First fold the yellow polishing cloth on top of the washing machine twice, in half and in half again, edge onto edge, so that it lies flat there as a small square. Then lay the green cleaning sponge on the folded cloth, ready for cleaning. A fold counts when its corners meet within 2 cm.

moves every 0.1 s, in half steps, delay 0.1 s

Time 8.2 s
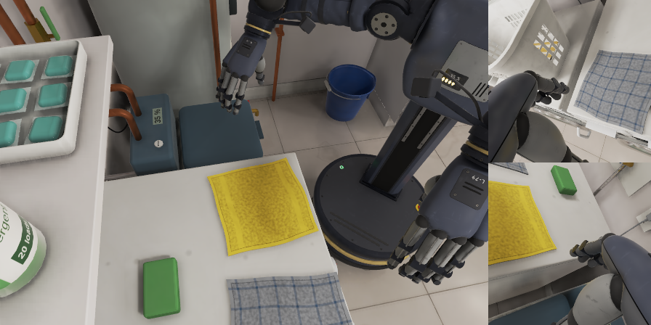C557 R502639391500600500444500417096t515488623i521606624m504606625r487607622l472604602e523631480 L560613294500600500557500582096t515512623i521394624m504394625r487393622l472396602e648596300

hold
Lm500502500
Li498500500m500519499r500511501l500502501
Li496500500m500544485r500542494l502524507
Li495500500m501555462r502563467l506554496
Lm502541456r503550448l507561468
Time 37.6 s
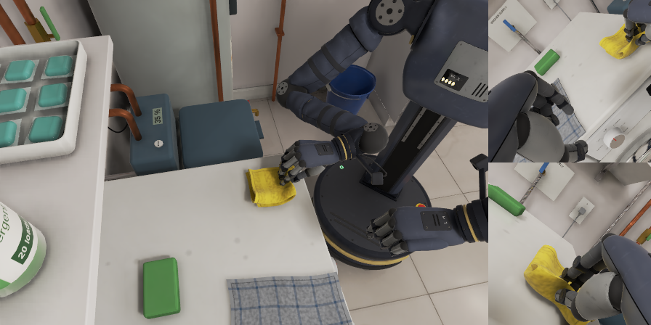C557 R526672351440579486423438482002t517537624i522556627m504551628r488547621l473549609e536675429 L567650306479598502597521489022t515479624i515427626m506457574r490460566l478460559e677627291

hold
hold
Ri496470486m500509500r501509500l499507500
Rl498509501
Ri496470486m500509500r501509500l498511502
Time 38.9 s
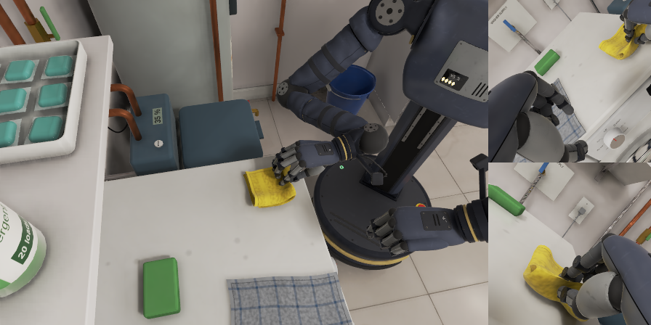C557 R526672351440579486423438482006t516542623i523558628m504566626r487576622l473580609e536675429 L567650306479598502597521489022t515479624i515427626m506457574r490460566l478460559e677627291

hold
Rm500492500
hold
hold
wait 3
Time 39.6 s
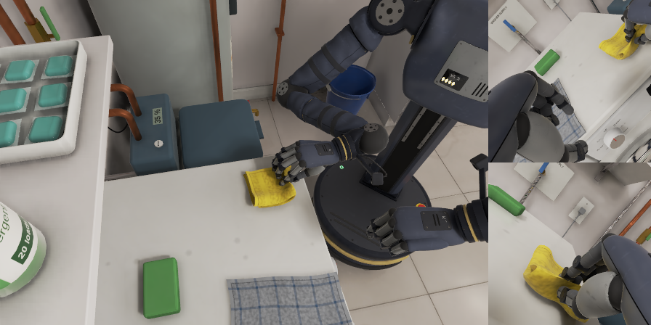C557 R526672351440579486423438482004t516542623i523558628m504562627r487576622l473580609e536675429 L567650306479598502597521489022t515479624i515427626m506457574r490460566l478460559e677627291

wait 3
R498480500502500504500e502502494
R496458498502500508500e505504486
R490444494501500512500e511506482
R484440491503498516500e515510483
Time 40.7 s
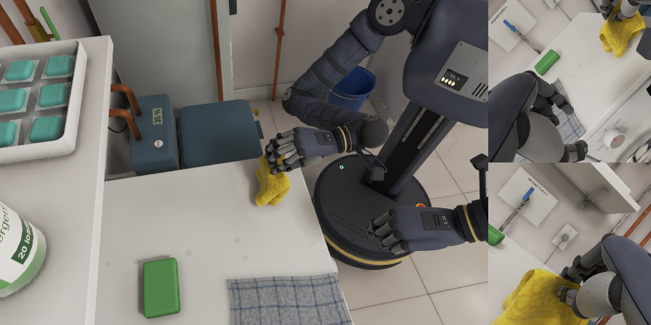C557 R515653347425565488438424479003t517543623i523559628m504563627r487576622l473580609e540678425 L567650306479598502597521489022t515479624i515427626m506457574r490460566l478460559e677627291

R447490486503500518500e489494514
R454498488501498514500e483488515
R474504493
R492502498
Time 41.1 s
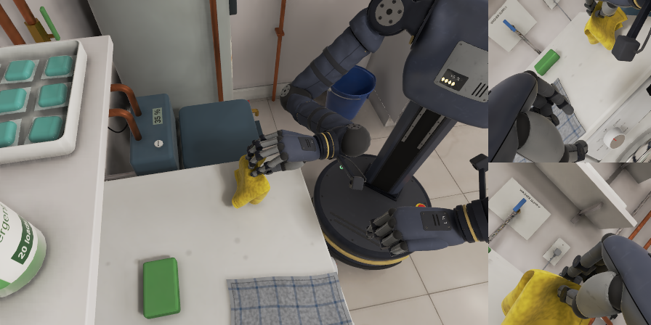C557 R507652345420559488444420478003t517543623i523559628m504563627r487576622l473580609e538677427 L567650306479598502597521489022t515479624i515427626m506457574r490460566l478460559e677627291

hold
hold
hold
hold
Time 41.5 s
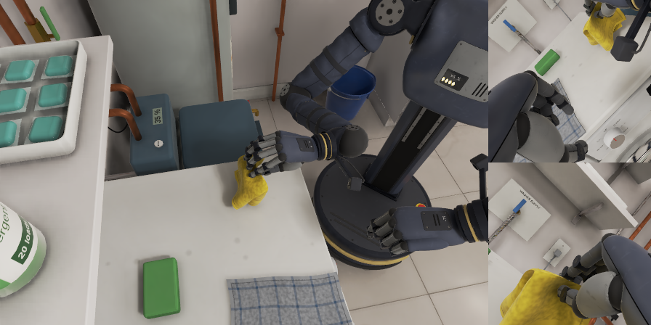C557 R507652345420559488444420478003t517543623i523559628m504563627r487576622l473580609e538677427 L567650306479598502597521489022t515479624i515427626m506457574r490460566l478460559e677627291

hold
hold
hold
hold
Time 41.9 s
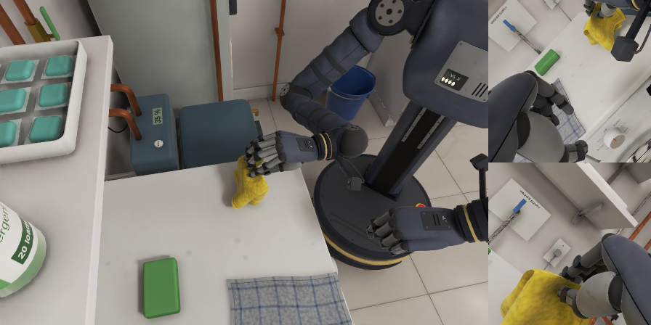C557 R507652345420559488444420478003t517543623i523559628m504563627r487576622l473580609e538677427 L567650306479598502597521489022t515479624i515427626m506457574r490460566l478460559e677627291

hold
hold
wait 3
R490500494510500504500
R479502487522500507500
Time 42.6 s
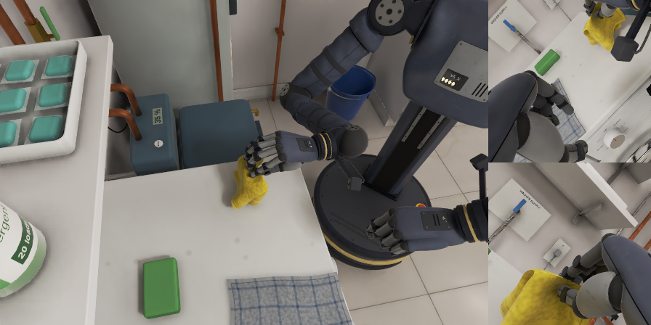C557 R507653345420559488445420478003t517543623i523559628m504563627r487576622l473580609e538676427 L567650306479598502597521489022t515479624i515427626m506457574r490460566l478460559e677627291

R465506484530500505500
R459508482530500501500
R455512480526502497500
R453514480518504493500m500496498
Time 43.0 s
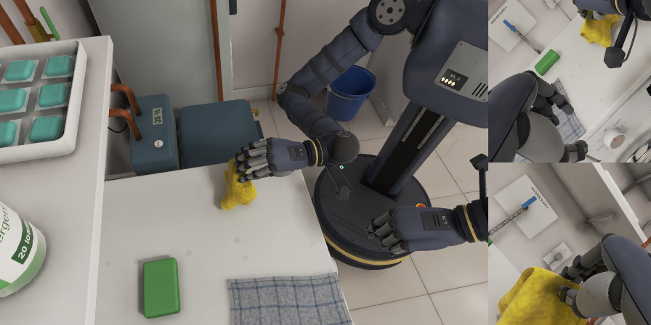C557 R499654341418557501447425462003t517543623i523559628m504562627r487576622l473580609e534673424 L567650306479598502597521489022t515479624i515427626m506457574r490460566l478460559e677627291

R457518484511506486500
R464522488507508480500
R474524493503508476500e499492476
R482524495501510474500
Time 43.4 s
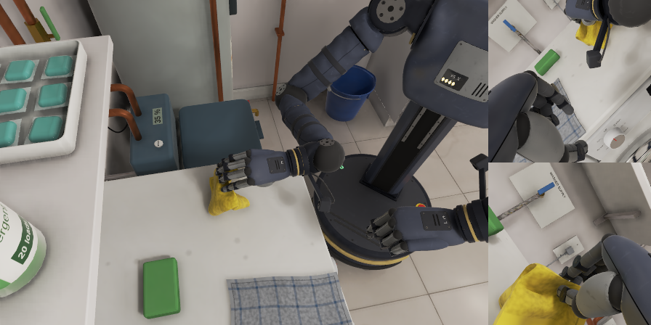C557 R490659338426566510436435459003t517543623i523559628m504562627r487576622l473580609e534671419 L567650306479598502597521489022t515479624i515427626m506457574r490460566l478460559e677627291

R490524498499510474500
R496524500499508476500
R498514500499504484500
hold
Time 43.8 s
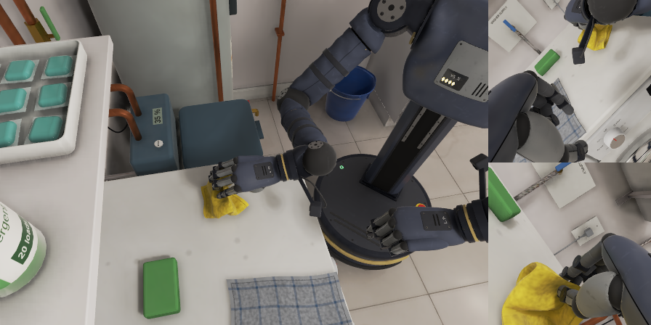C557 R489664338440578514423447463003t517543623i523559628m504562627r487576622l473580609e536671415 L567650306479598502597521489022t515479624i515427626m506457574r490460566l478460559e677627291

hold
hold
R502496500498500500500
R500482502486500503500
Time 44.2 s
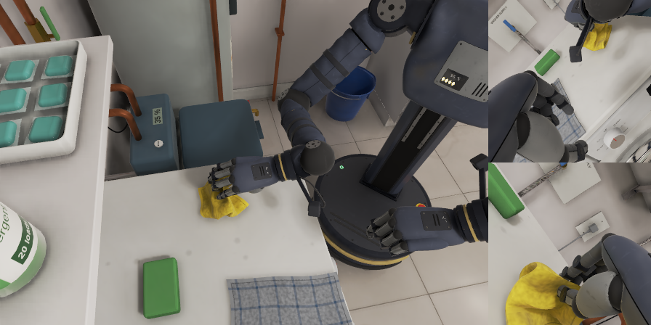C557 R489664338440579514423448464003t517543623i523559628m504562627r487576622l473580609e536671415 L567650306479598502597521489022t515479624i515427626m506457574r490460566l478460559e677627291

R498466502476498509500
R494456502467496513500
R490452500465496515500
R486454497463498514500
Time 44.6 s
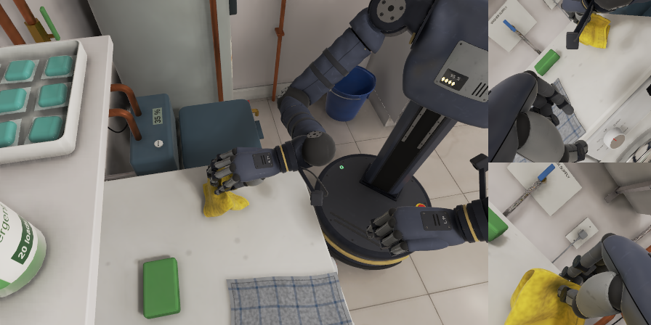C557 R487655337434575495428435476003t516543623i523559628m504562627r487576622l473580609e535672418 L567650306479598502597521489022t515479624i515427626m506457574r490460566l478460559e677627291

R480462495463498512500e495500516
R472474493468500511500e495500516
R468486493472500509500e498502510
R470498495478500505500e500502508
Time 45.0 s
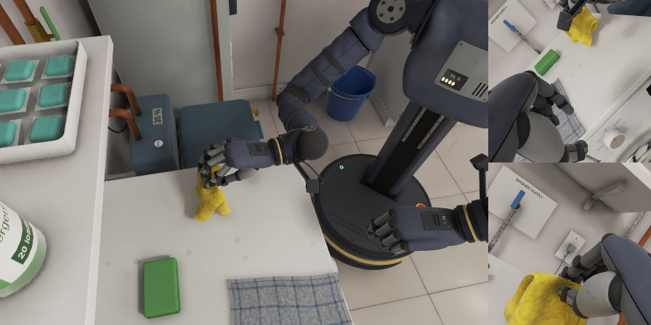C557 R482649335429566477433426493003t516544623i523559628m504563627r487576622l473580609e535672421 L567650306479598502597521489022t515479624i515427626m506457574r490460566l478460559e677627291

R474504497486500503500
R484504497
R494502500498500502500
R500500500
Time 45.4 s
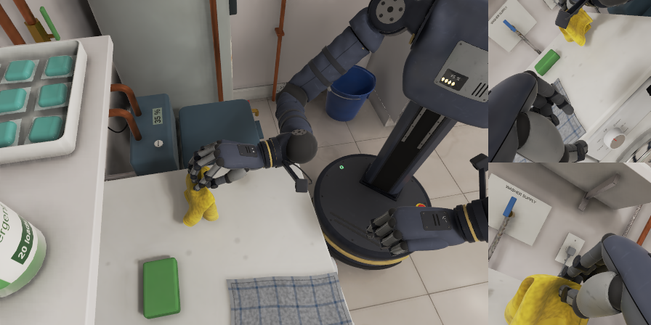C557 R478650335428563473435424498003t516544623i523559628m504563627r487576622l473580609e535672422 L567650306479598502597521489022t515479624i515427626m506457574r490460566l478460559e677627291

hold
hold
hold
hold
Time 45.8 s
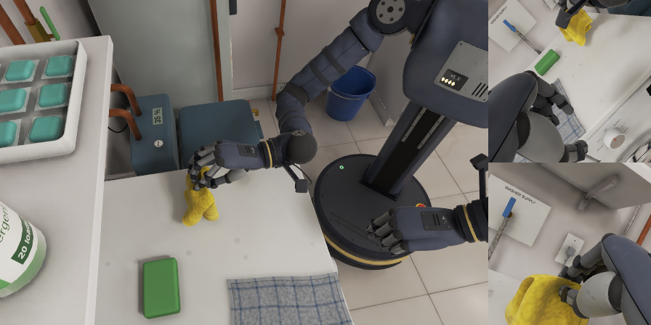C557 R478650335427563473435424498003t516544623i523559628m504563627r487576622l473580609e535673422 L567650306479598502597521489022t515479624i515427626m506457574r490460566l478460559e677627291

hold
hold
hold
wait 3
R500504502486500495500
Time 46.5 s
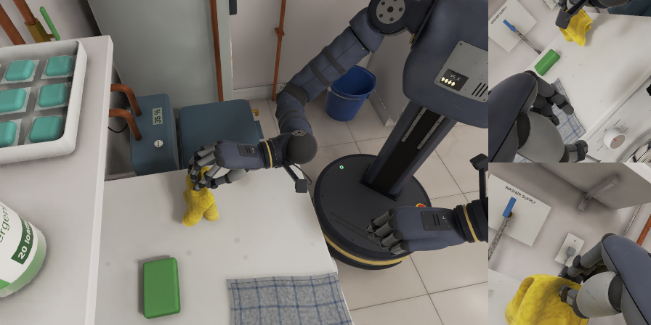C557 R478650335427563473435424498003t516544623i523559628m504563627r487576622l473580609e535673422 L567650306479598502597521489022t515479624i515427626m506457574r490460566l478460559e677627291

R502512504472498489500
R502516506467498487500
R504516508466498489500
R523520517478500493500
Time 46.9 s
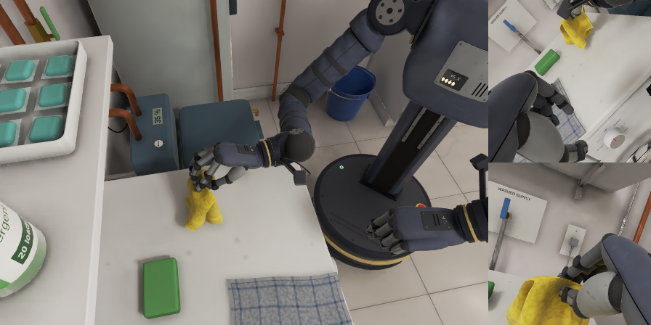C557 R479653335434562458428432513003t515544622i523559628m504563627r487576622l473580609e539677424 L567650306479598502597521489022t515479624i515427626m506457574r490460566l478460559e677627291

R545526528
R555528534e522520541
R555528534
R553530536
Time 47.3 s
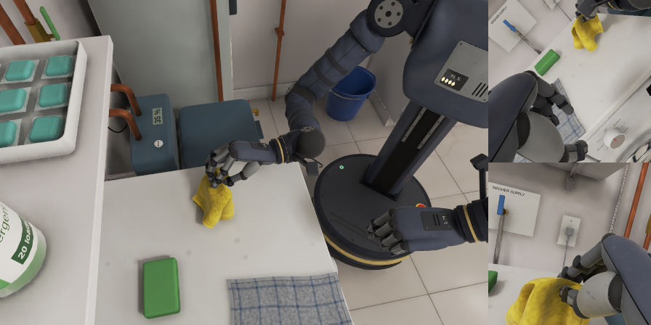C557 R489659342434561456428433516003t515544622i523559628m504564627r487576622l473580609e544681433 L567650306479598502597521489022t515479624i515427626m506457574r490460566l478460559e677627291

R549528532
R531516519
hold
hold
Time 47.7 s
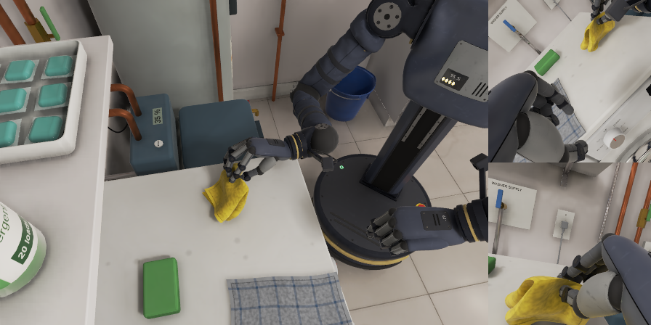C557 R496662346434561456428433516003t515544622i523559628m504564627r487576622l473580609e548684438 L567650306479598502597521489022t515479624i515427626m506457574r490460566l478460559e677627291

hold
R500500500
R504502502
R524510507502500504500
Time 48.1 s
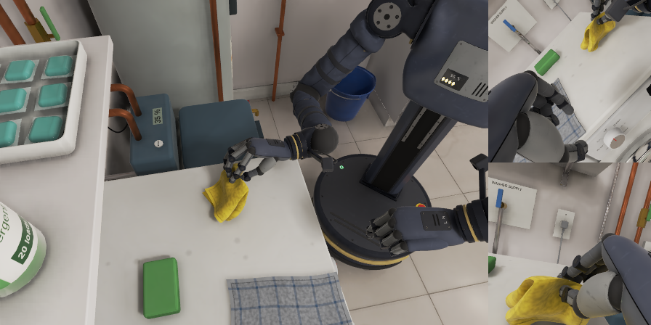C557 R496663346434561456428433516003t515544622i523559628m504564627r487576622l473580609e548684438 L567650306479598502597521489022t515479624i515427626m506457574r490460566l478460559e677627291

R546518512506500506500e515508519
R555522514510500506500
R556522512512500507500
R556524512516502507500
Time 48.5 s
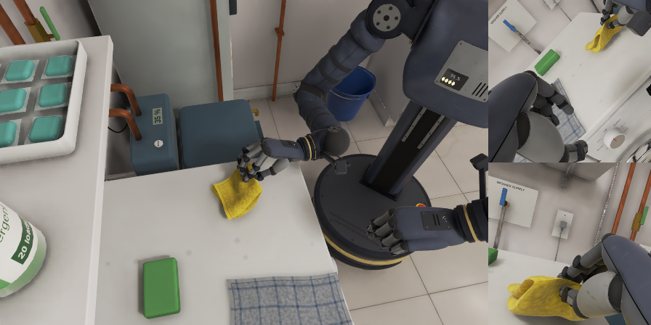C557 R507667349431560460431429511002t515544622i523559628m504564627r487576622l473580609e552686441 L567650306479598502597521489022t515479624i515427626m506457574r490460566l478460559e677627291

R554522512518500505500
R552522510518500505500
R546520508518500505500
R538518506516500503500
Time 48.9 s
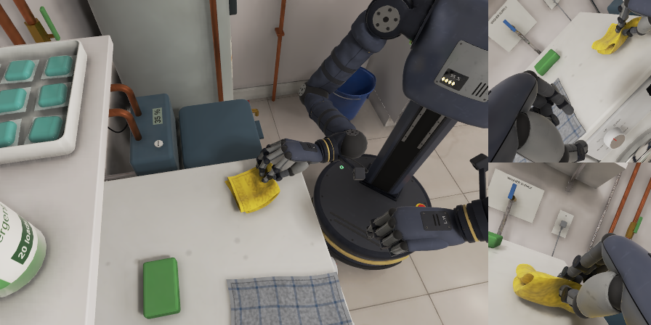C557 R518672352428562469434425502003t515544623i523559628m504563627r487576622l473580609e558689442 L567650306479598502597521489022t515479624i515427626m506457574r490460566l478460559e677627291

R528514503514500503500e504504498
R516508503
hold
hold
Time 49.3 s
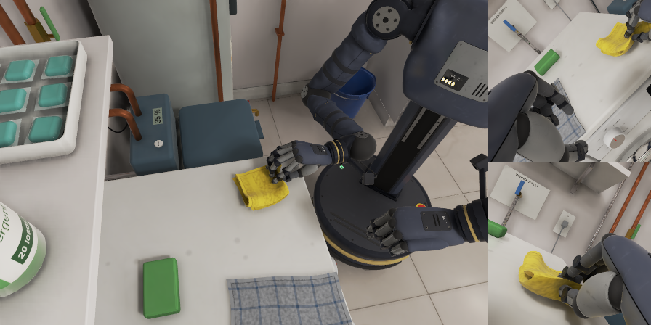C557 R522674353428563472435424497003t515544623i523559628m504563627r487576622l473580609e558689442 L567650306479598502597521489022t515479624i515427626m506457574r490460566l478460559e677627291

hold
Rt498498499i498503500m501509498
R500500500502500500500t495483501i497509501
Ri498509501m500510499
Ri499508500m500510500
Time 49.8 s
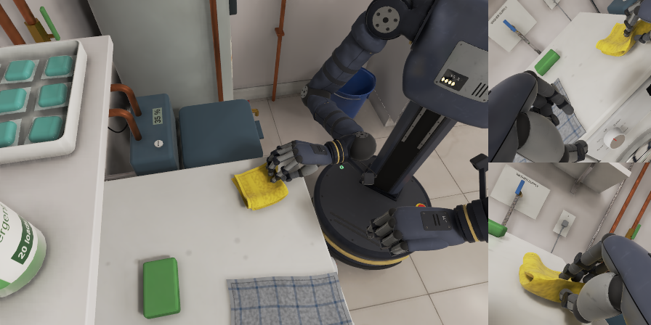C557 R522674353428563473435424497023t511532623i520567629m504572625r487576622l473580609e558689442 L567650306479598502597521489022t515479624i515427626m506457574r490460566l478460559e677627291

Ri500508500m500508500
Ri500508500
Ri500508499
Ri501508499
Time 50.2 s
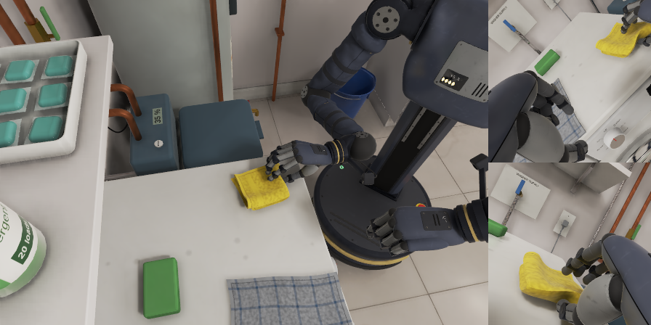C557 R522674353428563473435424497036t510527624i520576629m504580625r487576622l473580609e558689442 L567650306479598502597521489022t515479624i515427626m506457574r490460566l478460559e677627291

Ri501508498
hold
Ri500502498
Ri500498498
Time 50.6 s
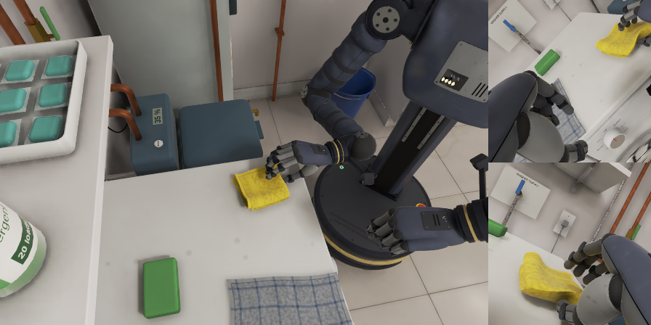C557 R522674353428563473435424497040t510527624i521583627m504580625r487576622l473580609e558689442 L567650306479598502597521489022t515479624i515427626m506457574r490460566l478460559e677627291

Ri500497499 Lt500497500i500505499
R506496500500500498500 Lt500496500i500506499
R512494501500500496500 Lt500496500i500505500
R518490503502498492500 Lt500496500i500503500
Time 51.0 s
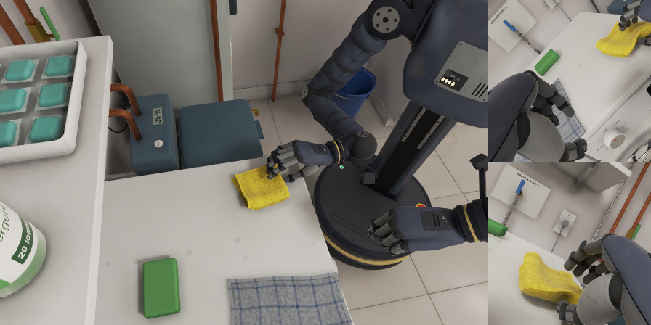C557 R523673353429565473434425497039t510527624i521581625m504580625r487576622l473580609e559690442 L567650306479598502597521489016t515475624i515432625m506457574r490460566l478460559e677627291

R522484507505496488500 Lt500497500i500503500
R519472513509490484500 Lt500497500i500504500
R513464515511482482500 L498500502t500496500i500504500
R504466510509476486500 L486498505i500504500
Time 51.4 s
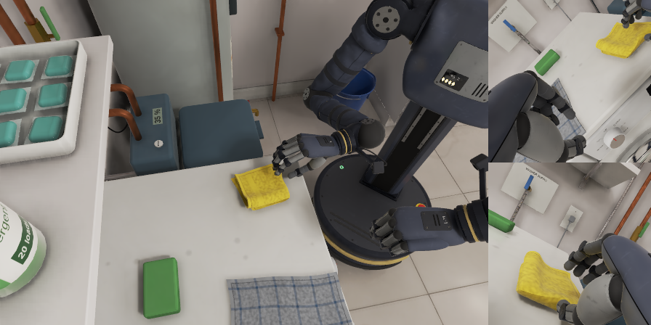C557 R527668355438573472427433487039t510527624i521580625m504580625r487576622l473580609e559690441 L567650306479598502597521489010t515472624i516436625m506457574r490460566l478460559e677627291

R492474504508474494500 L470498511t500496500i500504500
R482478503508470498500e450470540 L457500514500500502500t500496500i500504500
R476478505508466498500e440460551 L453500518500500504500i501504500
R472478507508466498500e439450561 L449500522500500506500t500496500i501505500
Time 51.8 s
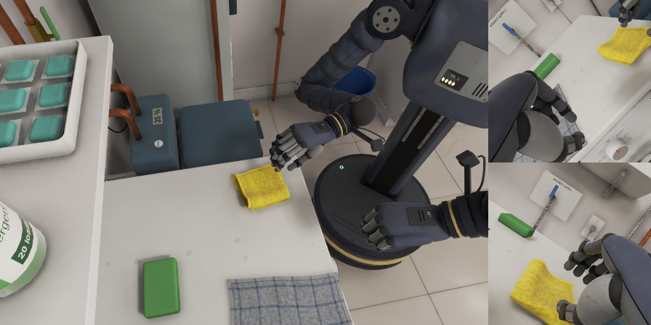C557 R524663356448577464430437467039t510527624i521580625m504580625r487576622l473580609e549684449 L559650309478598502597522489003t515467624i516441625m506457574r490460566l478460559e669627292

R468480509508466498500e441440570 L447502526500500506500t499496500i500504500
R463484512508464496500e443428580 L445504530502500508500t500496500i500505500
R461490514508464496500e446418588 L441506532502500508500t500496500i500505500
R459492518508466496500e454404590 L439508533500500508500t500496500i501505500
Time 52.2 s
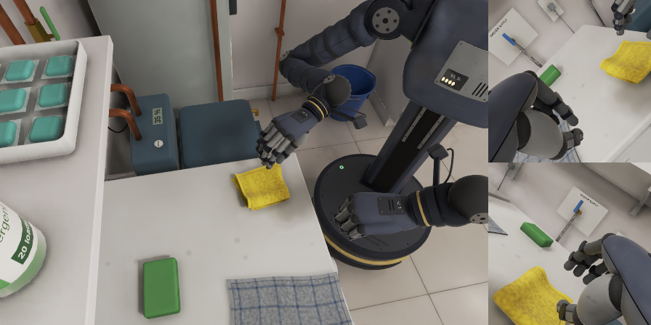C557 R517660358459581457441441445039t510527624i521580625m504580625r487576622l473580609e536668465 L546650315473596503596527489000t515462624i516446626m506457574r490460566l478460559e659629295

R457496520508466496500e462392588 L436508537500500508500t500496500
R459500524508466498500e474386585 L436510539502500506500t500496500
R461504526508466498500 L434512541502500506500t501496498i501506498
R463508528508464496500 L432514543500500508500t500495498m500500497r500499498l501500498
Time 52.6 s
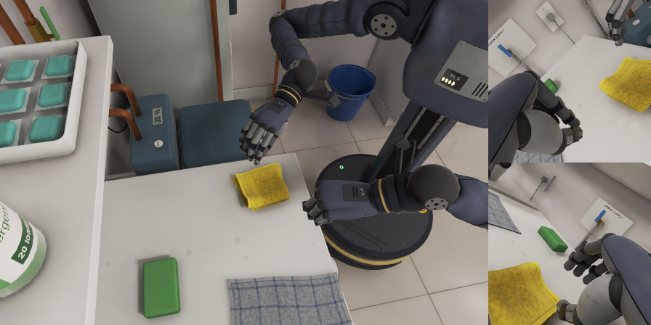C557 R508660363472584454456446428039t510527624i521580625m504580625r487576622l473580609e530644483 L532653323469595504594532489000t515460625i517449626m506457574r490460566l478460559e646630301

R467510529508464496500e500416544 L434518545500500508500r500500497
R473512531506468498500e507442532 L440518543500500508500t500495499i500502499m500500497r500500497l500500498
R477516531506472498500 L444518540500500506500r500500498l500500499
R483518531506474498500 L448516538500500506500t500495499i500501500r500499499e461500532
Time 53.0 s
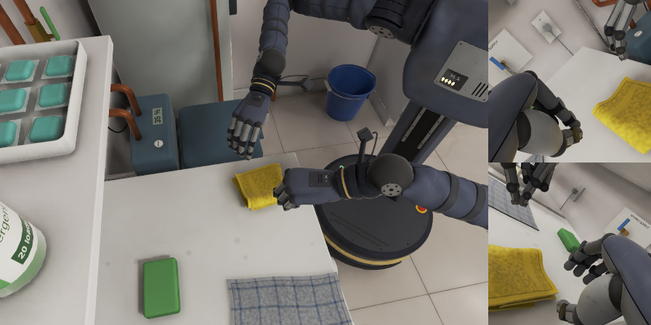C557 R502663370486588454476452416039t510527624i521580625m504580625r487576622l473580609e530629490 L517657334464593504592536489000t515462625i517451625m506457571r490460563l479460557e634633309

R487518529504478498500e505476512 L455516534502500506500t500496499i500499500m500500501r500500501l500500501e463484526
R489520530504480498500e512506511 L459516532e465476525
R491520532506478498500e514528509 L459518532500500504500t500496499i500501500e467474527
R497524534506476498500e518540507 L454518536500500506500t500497499i500499500m500500501r500500501e463476532
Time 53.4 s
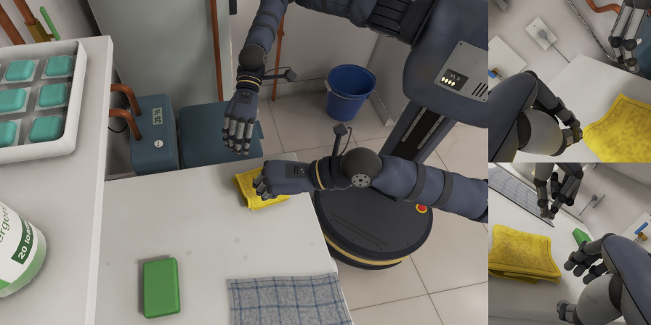C557 R500667376493589455488455412039t510527624i521580625m504580625r487576622l473580609e532628492 L508660340461592505591539489000t515462625i517450625m506457572r490460564l478460558e626629314

R503526534504476498500 L457520534500500506500t500496499i500501500e462488536
R507522528504478498500 L465516531t501494498i501504498m500500499r500499499l501500499
R507516522504484500500 L475514521500500504500m500500497r500499498l501500498
R503510512 L488506509r500500497
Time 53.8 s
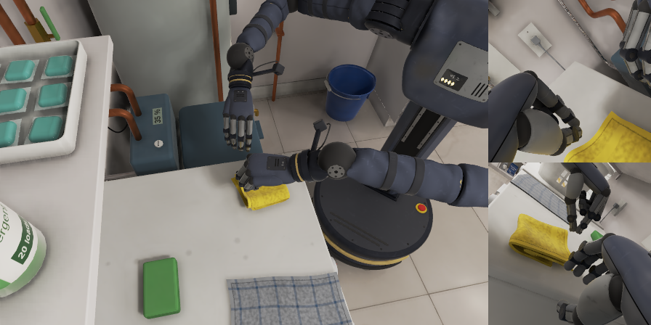C557 R501672382501590457501457410039t510527624i521580625m504580625r487576622l473580609e535635493 L500664346458591505590542489000t515460624i517448625m506457571r490459563l479460557e619628322

L498502502i501504499m500500498r500500498
Lr500500498l500500499
Lm500500499
Rt502501501i500501500
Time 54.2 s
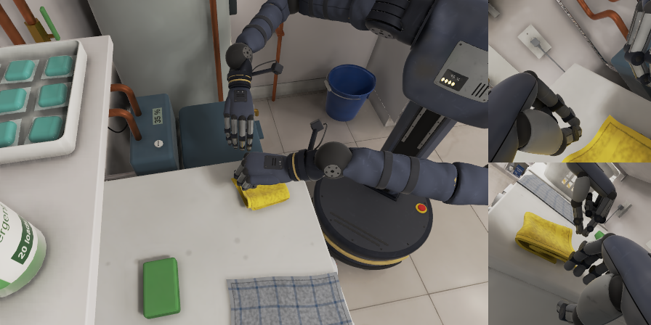C557 R501672382501591458502458409039t510527624i521580625m504580625r487576622l473580609e536636494 L499664347458591505590542489000t515459624i518448626m506457569r490459561l479460555e619628322

Rt521509500i501514499m500507502r500502500 Lt500497499
Rt545527491i502537491m500523503r499515501l498505499
Rt551544475i504547484m500553491r497540496l494516496
Rt533555461i504544476m500556482r496555485l490529487
Rt503553458i503523484m500539481r497545481l490533480
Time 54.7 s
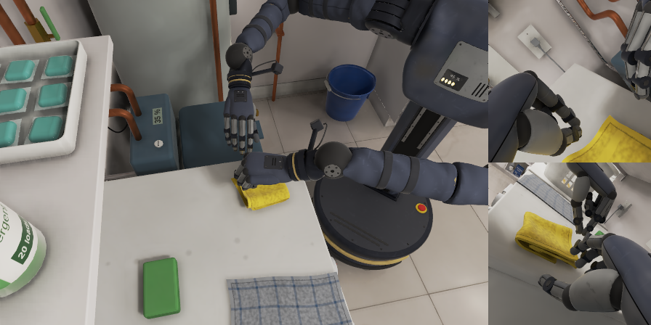C557 R501672382501591458501458409047t562560610i524623614m504620624r485604622l469592607e536635494 L500664347458591505590542489000t515460624i518448626m506457569r490459561l479460555e619628322

Rt489535472i501510491m500516488l494522485
Rt496511490i501504495m500509492r499509492l498508493
Rt497499503i501498502m500491506r500502498l499504496
Rt495490512i502488510m500438519r502466516l501489508
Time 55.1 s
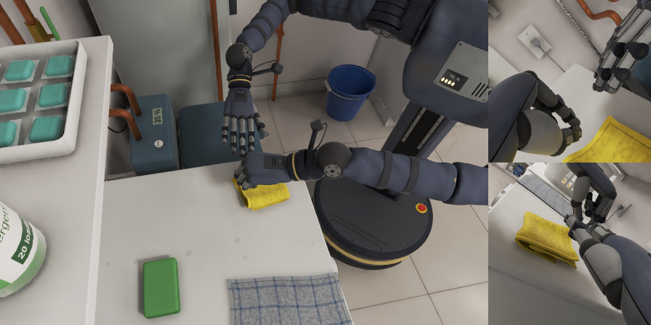C557 R501672382501591458501458409029t562600576i527640601m504647608r483639603l461618590e536635494 L500664347458591505590542489000t515460624i518448626m506457569r490459561l479460555e619628322

Rt484485516i502475518m501398490r505414505l508448514
Rt476481514i502479514m501411448r507404462l516420487
Rt479487507m501456444r505440438l514436458 Li500503499
Rt487493503i500493504l511473454
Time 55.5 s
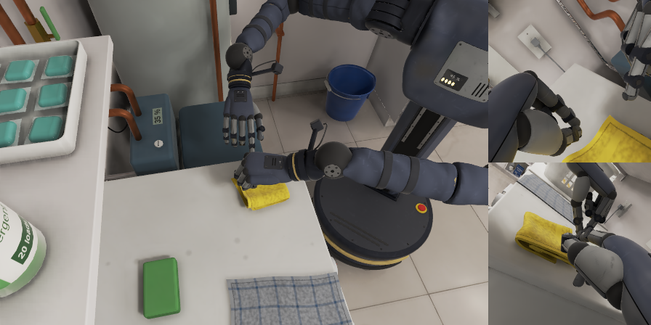C557 R501672382501591458501458409000t541583593i529617618m505541584r489541590l471548592e536635494 L500664347458591505590542489000t515460624i518448626m506457569r490459561l479460555e619628322

Ri500494503
Rt499498501m500501494l501501493
R500500500496500500500l500501497
R494504502488500499500t500499500
